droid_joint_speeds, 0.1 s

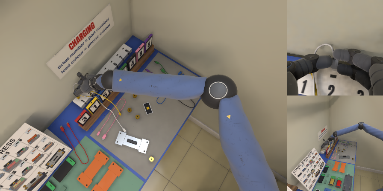R joints -10 101 -14 73 -30 0 -146, 692 -1106 889, 56 -37 -74, -64 -76 -10, 4, tips 0 -16 159, 15 5 160, -15 14 161. Torso joints 596. Base. Camera 427 -610 1880, -8 -35 -94, -98 19 1

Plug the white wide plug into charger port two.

[0.00, 0.00, 0.00, 0.00, 0.00, 0.00, 0.00, 1.00, 0.000, 0.000, 0.000, 0.000, 0.000, 0.000, 0.000, 0.000, 0.000, 0.000, 0.000, 0.000, 0.00]
